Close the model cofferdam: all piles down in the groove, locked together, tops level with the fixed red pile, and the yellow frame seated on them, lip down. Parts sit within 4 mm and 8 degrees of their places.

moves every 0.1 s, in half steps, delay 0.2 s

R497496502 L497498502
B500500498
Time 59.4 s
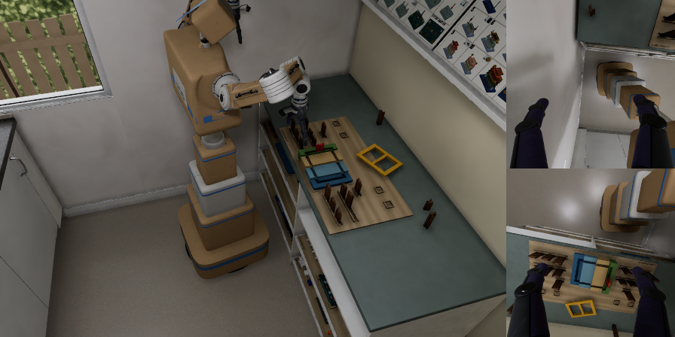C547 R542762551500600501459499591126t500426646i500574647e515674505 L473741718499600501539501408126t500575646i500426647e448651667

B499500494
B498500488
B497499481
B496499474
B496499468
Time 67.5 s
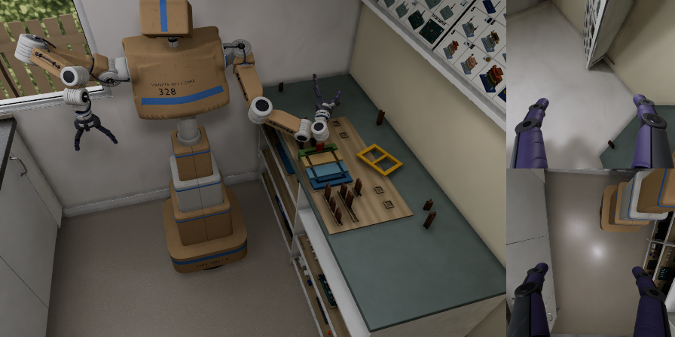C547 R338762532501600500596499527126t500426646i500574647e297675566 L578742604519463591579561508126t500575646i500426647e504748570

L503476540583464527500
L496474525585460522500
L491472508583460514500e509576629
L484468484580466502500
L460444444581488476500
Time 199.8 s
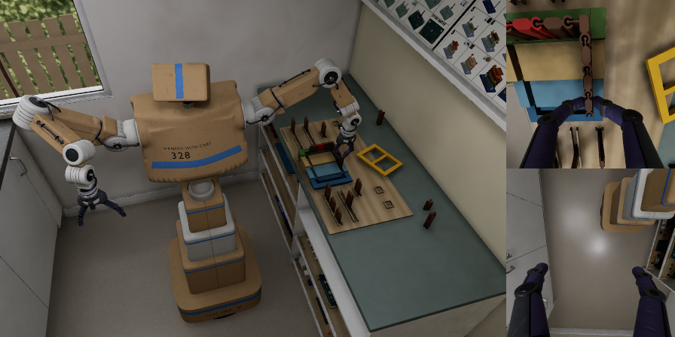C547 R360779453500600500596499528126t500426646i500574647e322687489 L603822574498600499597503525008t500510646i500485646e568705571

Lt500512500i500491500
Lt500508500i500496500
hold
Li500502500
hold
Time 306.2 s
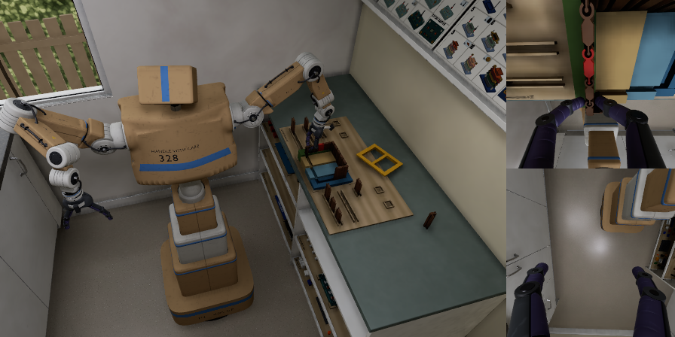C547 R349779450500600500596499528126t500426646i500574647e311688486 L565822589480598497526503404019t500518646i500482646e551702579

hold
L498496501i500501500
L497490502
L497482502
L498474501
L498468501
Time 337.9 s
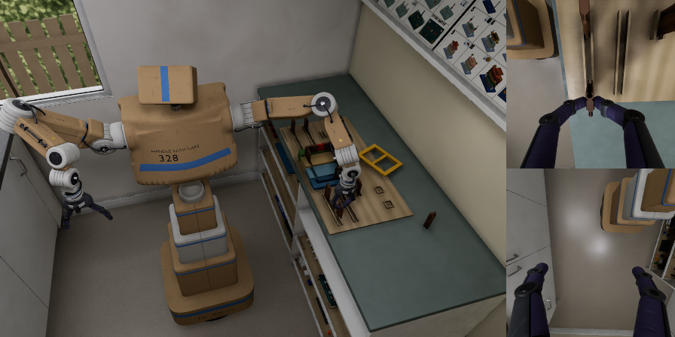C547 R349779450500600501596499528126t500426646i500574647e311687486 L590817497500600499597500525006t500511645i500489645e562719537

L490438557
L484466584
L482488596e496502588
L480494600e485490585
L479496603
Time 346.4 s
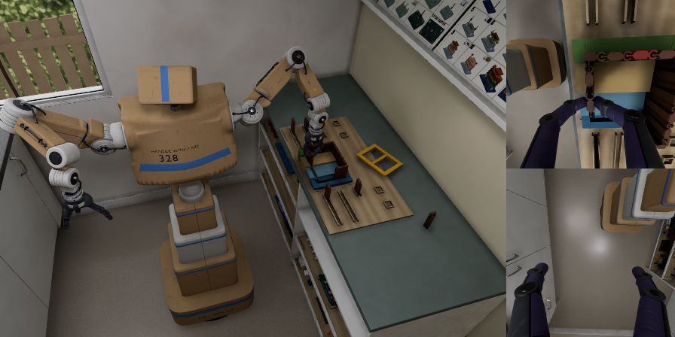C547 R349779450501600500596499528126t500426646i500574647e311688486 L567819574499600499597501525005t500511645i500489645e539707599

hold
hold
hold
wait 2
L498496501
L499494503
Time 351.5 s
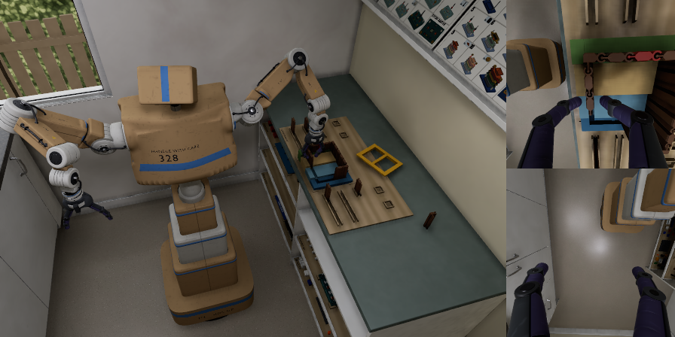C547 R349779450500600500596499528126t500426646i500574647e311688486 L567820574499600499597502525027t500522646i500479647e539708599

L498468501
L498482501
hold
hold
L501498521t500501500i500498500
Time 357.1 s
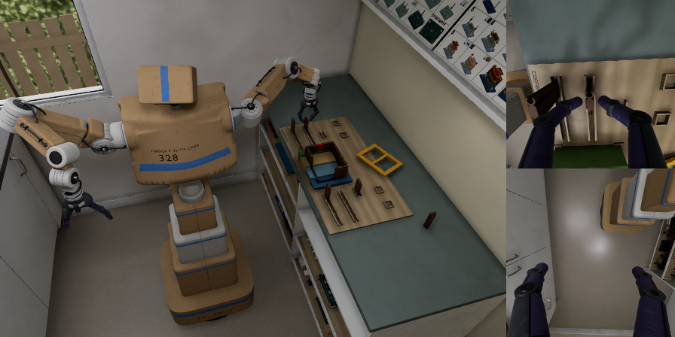C547 R349779450500600500596499528126t500426646i500574647e311688486 L569825648499600500597501524021t500519646i500481647e532724611

Lt500495500i500505500
Lt500495500i500505500
Lt500495500i500505500
Lt500499500i500502500
Lt500493496i500513494
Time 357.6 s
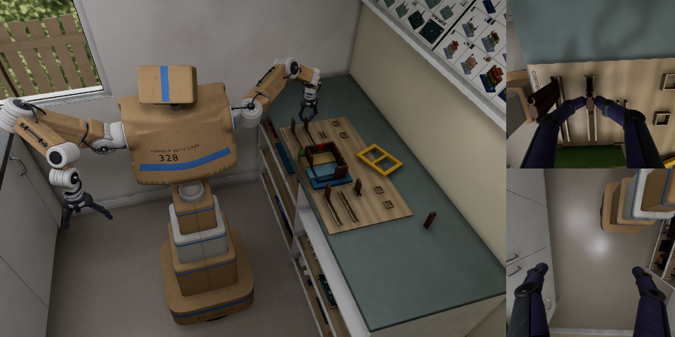C547 R349779450501600500596499528126t500426646i500574647e311688486 L569825648499600500597501524010t500513646i500486647e532724611

L497498499t500485492i500524487
Lt500479489i500531482
hold
Li500529484
hold
hold
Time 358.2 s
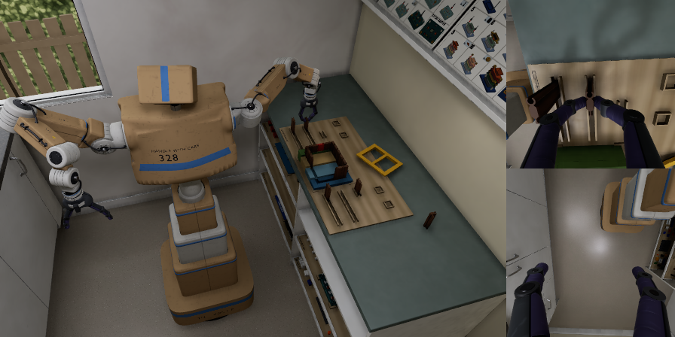C547 R349779450501600500596499528126t500426646i500574647e311688486 L569825648499600500597501524006t500511645i500488646e532724611

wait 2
L499476498
L499454498
L497430499
L498414497
L499406494
L500412484
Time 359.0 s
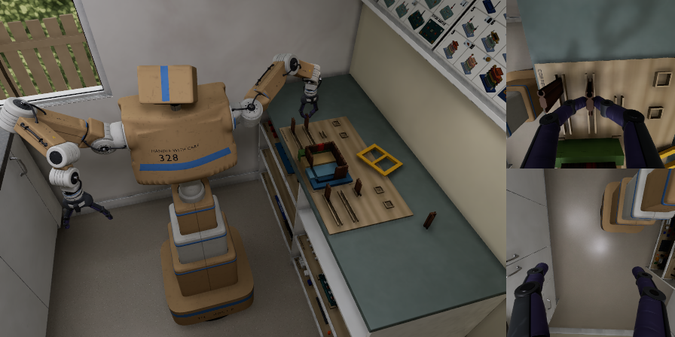C547 R349779450500600500596499528126t500426646i500574647e311688486 L569817648499600500597500524006t500511645i500488646e531718610

L499436459
L500462433
L500482417
L497492409e493456472
L497498409e505454458
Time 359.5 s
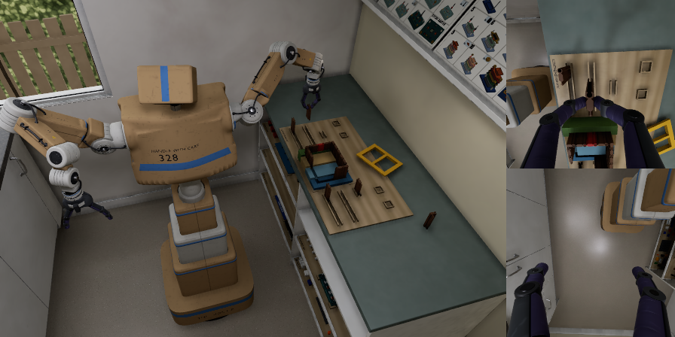C547 R349779450500600500596500528126t500426646i500574647e311688486 L569799640500600501597500524006t500511645i500488646e527701604

L497500409e514456450
L497500409e515462451
L497500409e515468454
L497500409e513474455
L497500409e513478455
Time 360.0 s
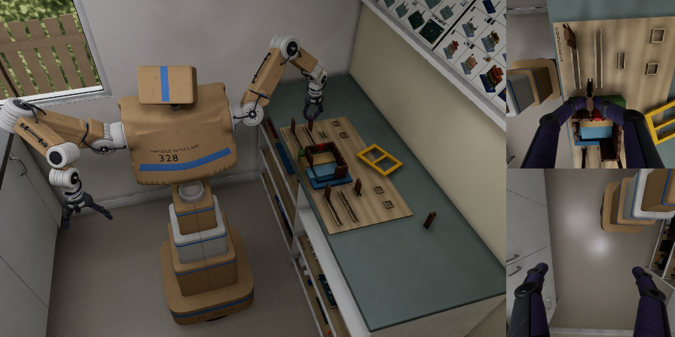C547 R349779450500600500596500528126t500426646i500574647e311688486 L569799616499600501597500524005t500511645i500488646e528690594

L497500409
L497498409e513484460
L498498410
L498500410
L498500410
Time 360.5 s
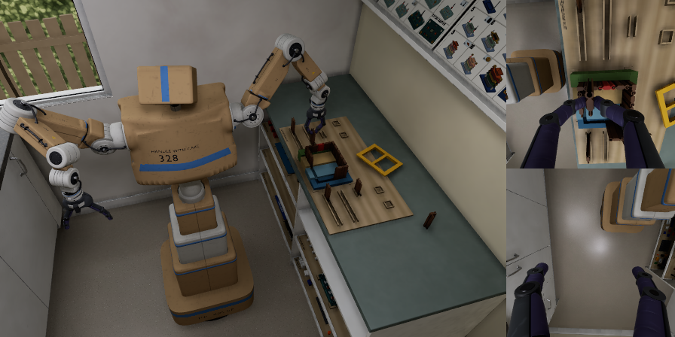C547 R349779450500600500596499528126t500426646i500574647e311688486 L569799591499600501597500524005t500511645i500488646e532684582

L498500413
L497500432
L497498455
L498498478
hold
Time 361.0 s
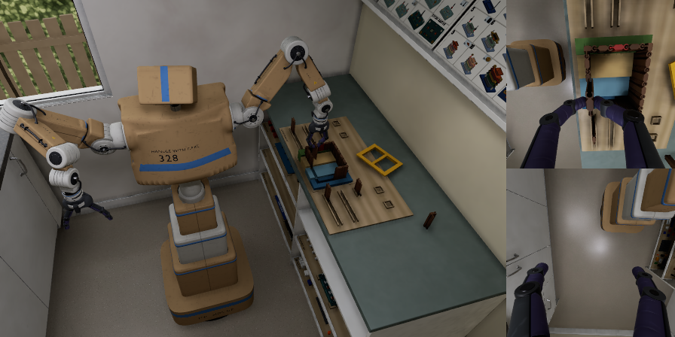C547 R349779450500600500596499528126t500426646i500574647e311688486 L569800568499600501597500524005t500510645i500488646e535682573

hold
hold
hold
hold
hold
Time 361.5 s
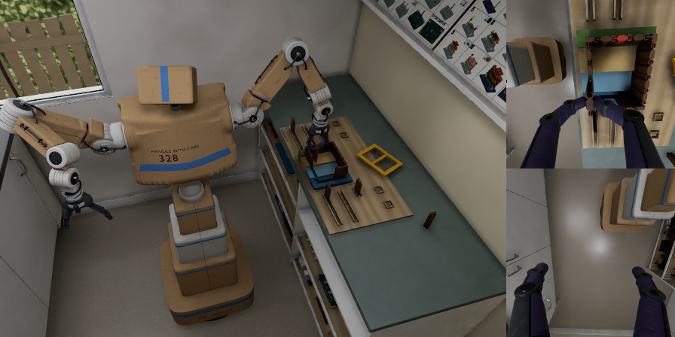C547 R349779450501600500596499528126t500426646i500574647e311688486 L569800565499600500597501524005t500510645i500488646e536682573

L499498505
hold
hold
hold
hold
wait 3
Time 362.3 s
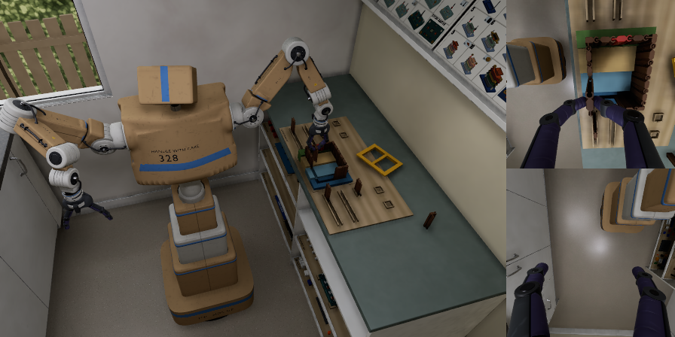C547 R349779450500600501596499528126t500426646i500574647e311688486 L569800566499600500597501524005t500510645i500488646e536682573

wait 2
L499496503498498501500
L501498502499498503500
hold
L498500501
L497500502
L497502502
L498502501
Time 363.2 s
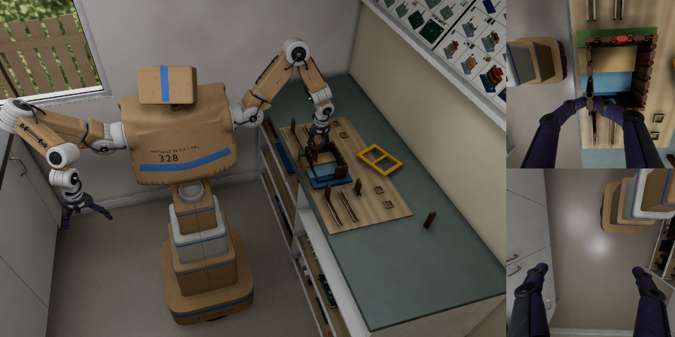C547 R349779450500600501596499528126t500426646i500574647e311688486 L569800566498600500597502525005t500510645i500488646e536683573

L498504501
L498504501
L499504503
L499506503
L499508503
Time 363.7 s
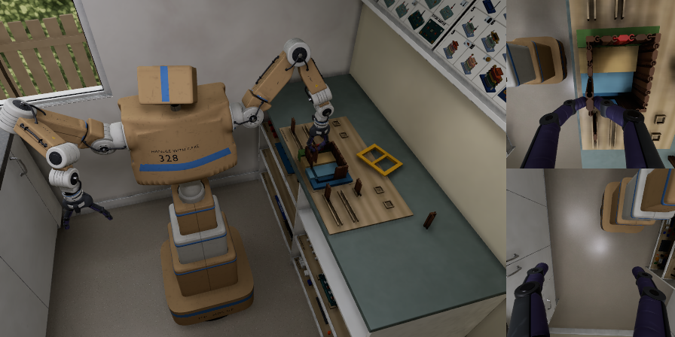C547 R349779450501600501596499528126t500426646i500574647e311688486 L569802565498600500597502525005t500510645i500488646e537683573

L498508501
L498508501
L497510502
L498510504
L499510503
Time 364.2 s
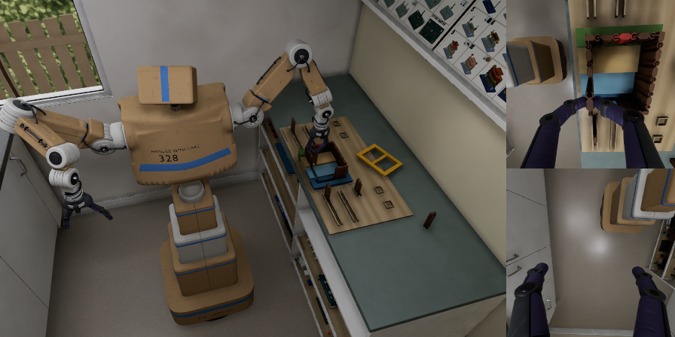C547 R349779450501600501596499528126t500426646i500574647e311688486 L569804565498600500597502525005t500510645i500488646e539685573

L498508501
L498508501
L499508503
L499510503
L498510501
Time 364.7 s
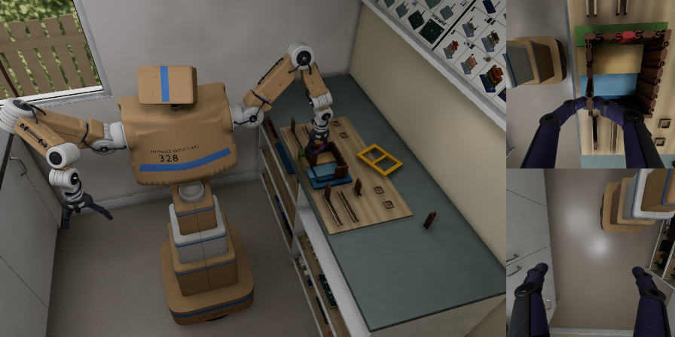C547 R349779450501600501596499528126t500426646i500574647e311688486 L569807565498600500597502525005t500510645i500488646e541687573

L499508503
L499508503
L497510502
L497510502
L497508502
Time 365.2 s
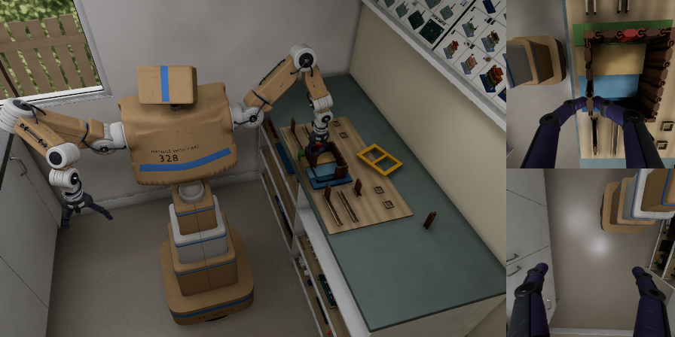C547 R349779450501600501596499528126t500426646i500574647e311688486 L570811566498600500597502525005t500510645i500488646e543690574

L498508501
L498508501
L499508503
L498508504
L497510502
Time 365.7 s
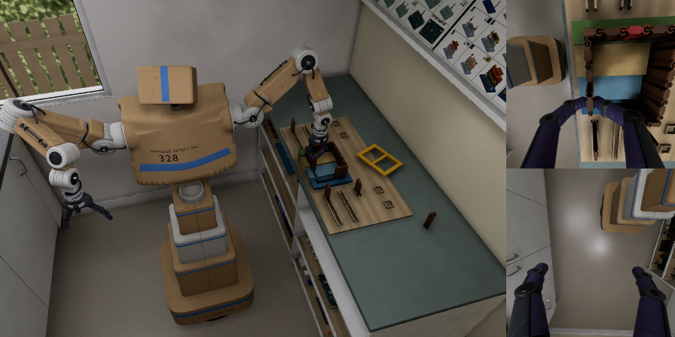C547 R349779450501600501596499528126t500426646i500574647e311688486 L569814565498600500597502525005t500510645i500488646e545692574

L497508502
L499504503
hold
hold
hold
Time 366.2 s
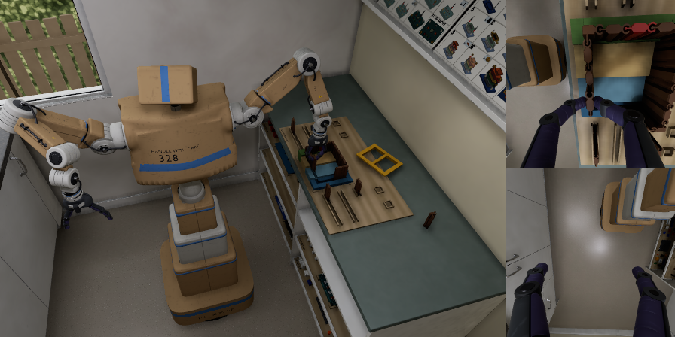C547 R349779450501600501596499528126t500426646i500574647e311688486 L569816566498600500597502525005t500510645i500488646e547694574

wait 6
L496498500
hold
L497500502
L497502502
L498504501
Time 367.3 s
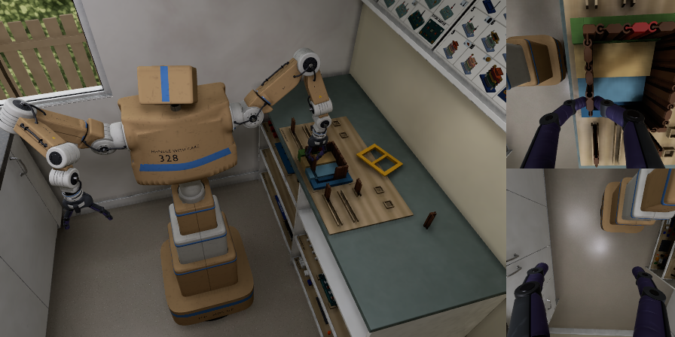C547 R349779450500600501596499528126t500426646i500574647e311688486 L569817566498600500597502525005t500510645i500488646e547694574

L498504501
L498504501
L498502501
L499502503
L499504503
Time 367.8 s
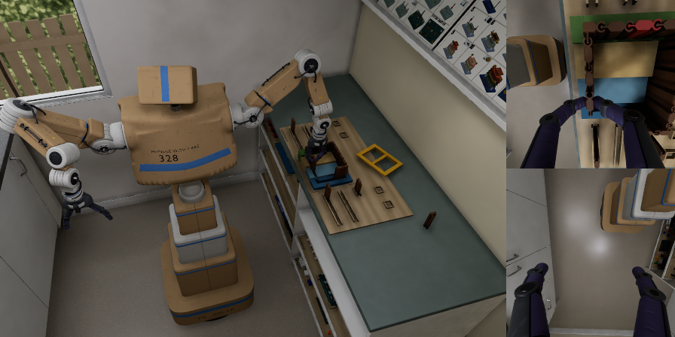C547 R349779450500600501596499528126t500426646i500574647e311688486 L569818565498600500597502525005t500510645i500488646e548696574

L498506504
L497504502
L498504501
L497504499
L498502501
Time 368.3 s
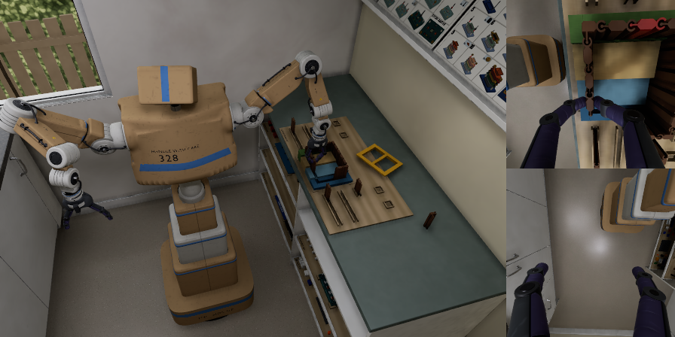C547 R349779450500600500596499528126t500426646i500574647e311688486 L569820566498600500597502525005t500510645i500488646e549697574

L498502501
hold
L497500502
hold
L498500501
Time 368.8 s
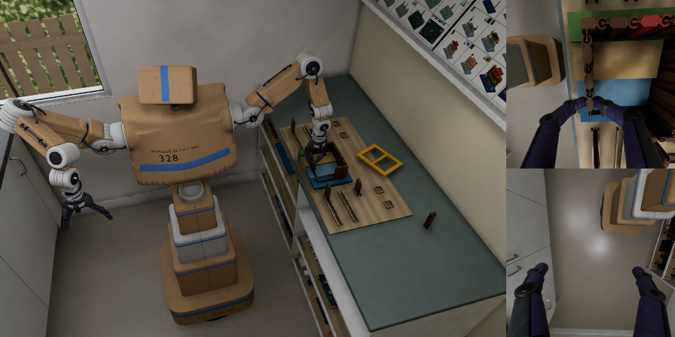C547 R349779450500600500596499528126t500426646i500574647e311688486 L569822566498600500597502525005t500510645i500488646e550698574

hold
hold
L498498501
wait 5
Lt500489495i500517492
Lt500499500i500502500
Lt500502500i500498500
Lt500504500i500496500
Lt500509500i500492500
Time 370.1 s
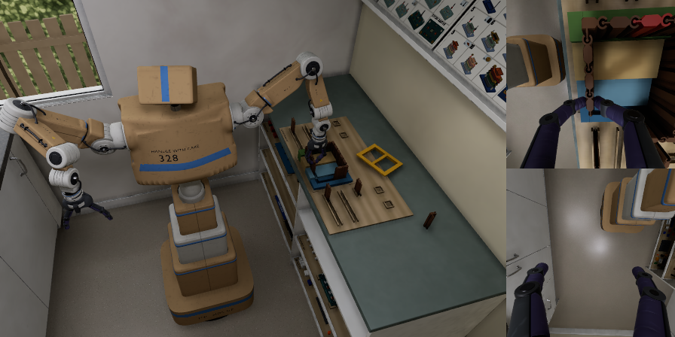C547 R349779450500600501596499528126t500426646i500574647e311688486 L569822565498600500597502525007t500511645i500488646e550698574

Lt500510500i500491500
Lt500507500i500494500
Lt500502500
hold
hold
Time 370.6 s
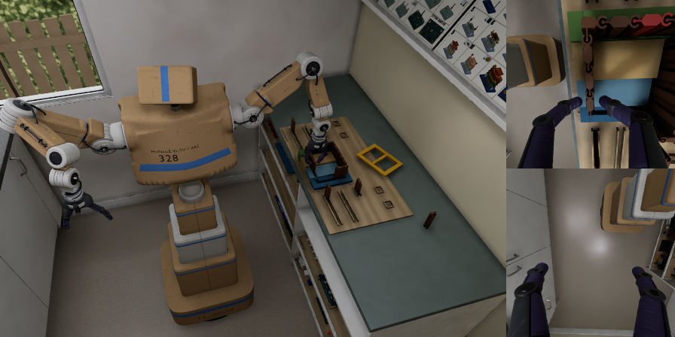C547 R349779450500600501596499528126t500426646i500574647e311688486 L569822565498600500597502525027t500522646i500479646e550698574

L499494503
L499488503
L498478501
L497470502
L497464502
L499464503
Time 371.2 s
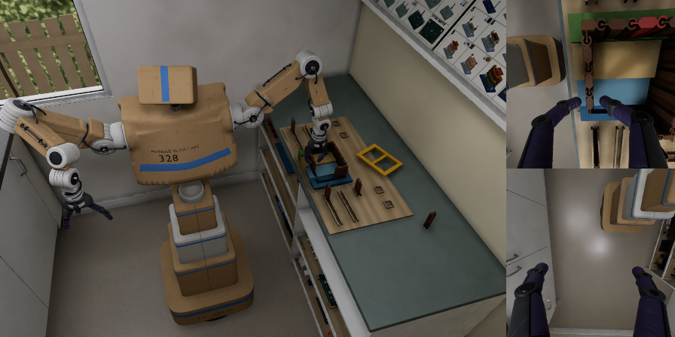C547 R349779450500600500596499528126t500426646i500574647e311688486 L569820565498600500597502525027t500522646i500478646e549697574

L498470501
hold
hold
L499498503
hold
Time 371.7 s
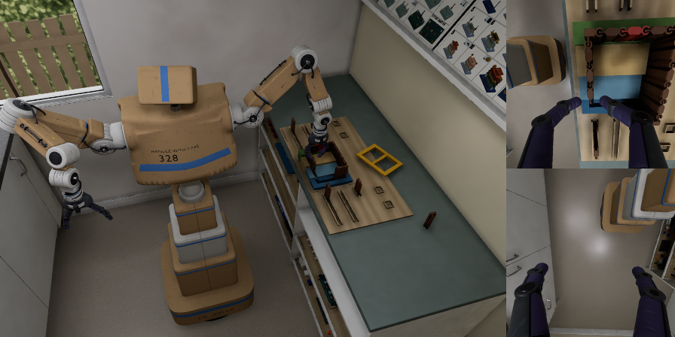C547 R349779450500600501596499528126t500426646i500574647e311688486 L569813565498600500597502525027t500522646i500478646e545691574

L506498499t500502500i500499500
L522498487
L545498474
L565498464
L577500457
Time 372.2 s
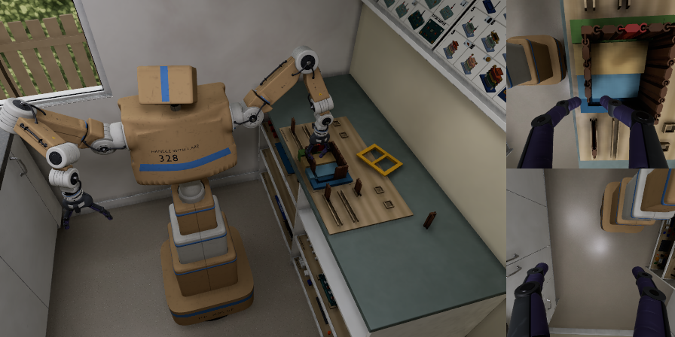C547 R349779450501600500596499528126t500426646i500574647e311688486 L571813564498600500597502525029t500523646i500478646e546692573

L578500454
L578498454
L579498453
L578498454500500496500
L579498453
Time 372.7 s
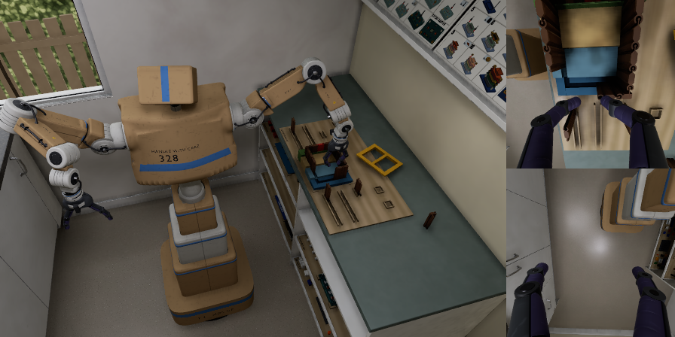C547 R349779450501600500596499528126t500426646i500574647e311688486 L591813553497600500597503525030t500524646i500477646e554700566

L579500453
L578506454
L563514465
L534526482
L510526494
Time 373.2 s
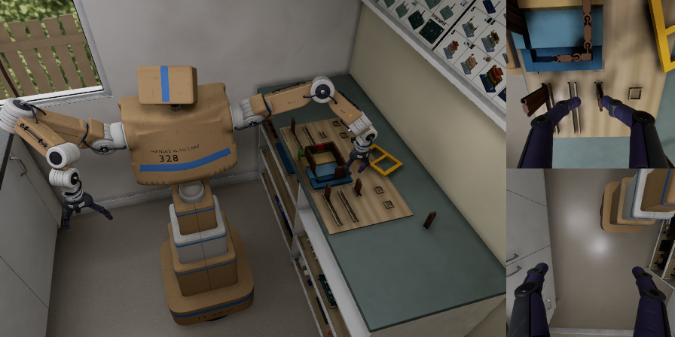C547 R349779450501600500596499528126t500426646i500574647e311688486 L613814540498600500597502525030t500524646i500477646e562714553

hold
L497500502
hold
hold
hold
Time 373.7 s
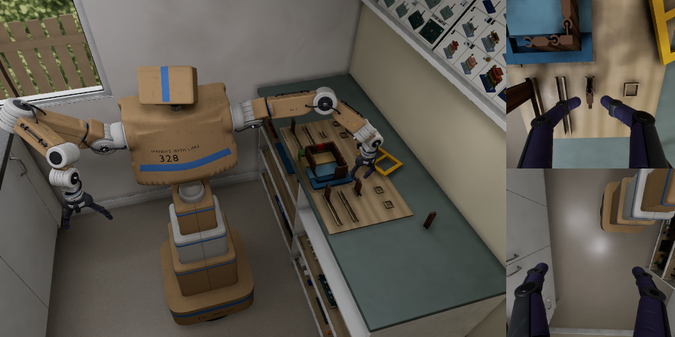C547 R349779450501600500596499528126t500426646i500574647e311688486 L617819538499600500597501525030t500524646i500477646e564721549

hold
L496494500
hold
hold
hold
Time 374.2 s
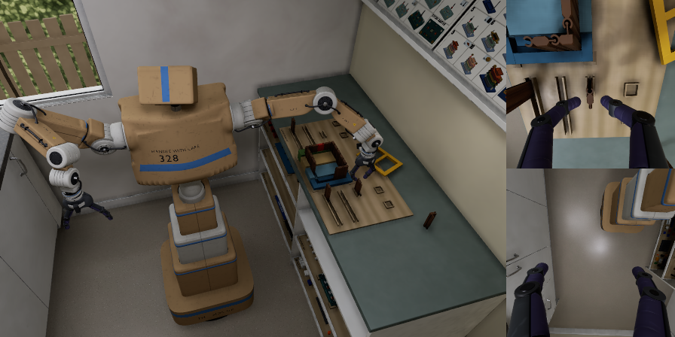C547 R349779450500600500596499528126t500426646i500574647e311688486 L617819537499600500597501525030t500524646i500477646e564721549

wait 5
L497502499
L499508498
L499512498
L499514498
L499516498499502498500
L498514501
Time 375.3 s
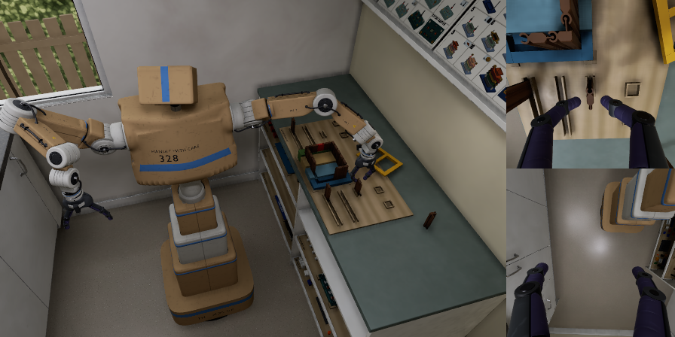C547 R349779450500600500596499528126t500426646i500574647e311688486 L617821537499600500597501525030t500524646i500477646e564722548

L497510502
L497506502
hold
hold
hold
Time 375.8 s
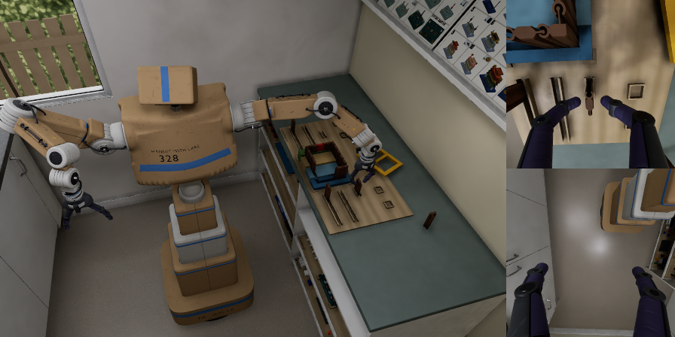C547 R349779450500600500596499528126t500426646i500574647e311688486 L618825537499600500597501524030t500524646i500477646e565725547

Lt500496500i500504500
L497496502
Lt500496500i500504500
Lt500496500i500504500
Lt500496500i500504500
Lt500496500i500504500
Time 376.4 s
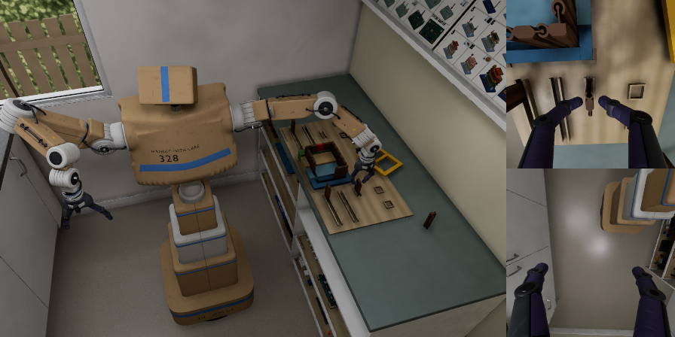C547 R349779450500600500596499528126t500426646i500574647e311688486 L618825537500600500597500524022t500520646i500481646e565725548

Lt500496500i500504500
Lt500496500i500504500
Lt500496500i500504500
Lt500496500i500505500
Lt500497499i500506498
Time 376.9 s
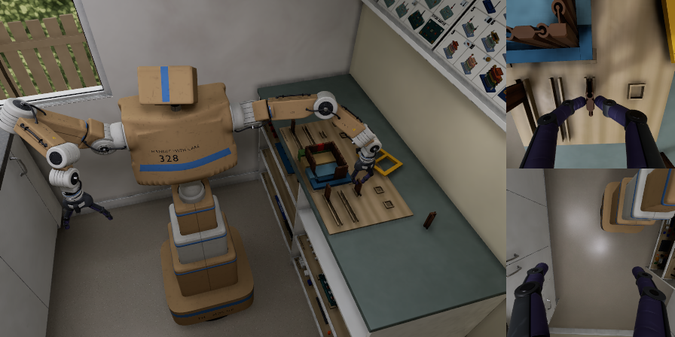C547 R349779450500600500596499528126t500426646i500574647e311688486 L618825537500600500597500524010t500513646i500486647e565725548

Lt500489495i500518492
Lt500482490i500528484
Lt500481490i500529483
Lt500480490i500530483
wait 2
L497476502
L498454501
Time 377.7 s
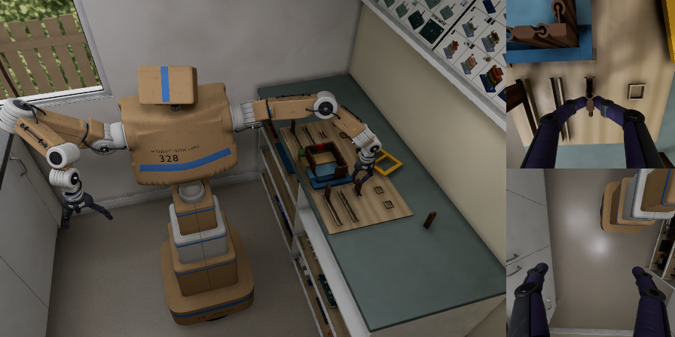C547 R349779450500600500596499528126t500426646i500574647e311688486 L618825537500600500597501524006t500511645i500489646e565725548

L498432501
L497416502
L492410502
L485412506
L464432517
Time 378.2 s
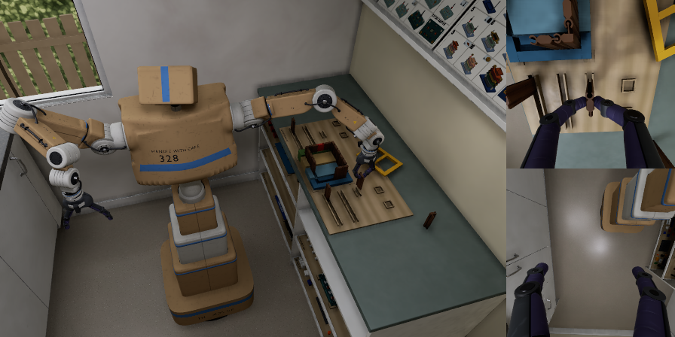C547 R349779450500600501596499528126t500426646i500574647e311688486 L618813537500600499597500524006t500511645i500489646e563717549

L438456529
L424478536e466444553
L418492539
L417500537
L415500536
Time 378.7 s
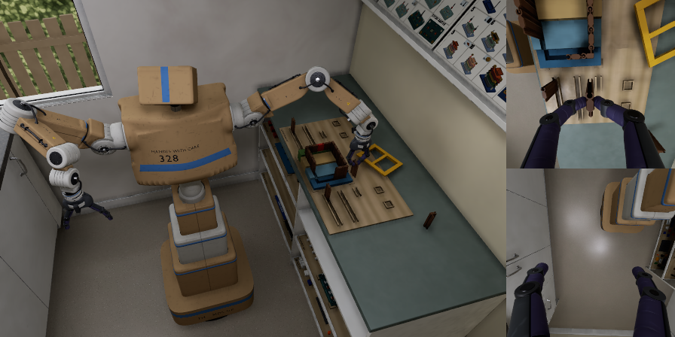C547 R349779450500600501596500528126t500426646i500574647e311688486 L607799541500600499597500524005t500511645i500489646e555700559

L417500537
L418500539
L418500539
L422498537
L437498530501498502500
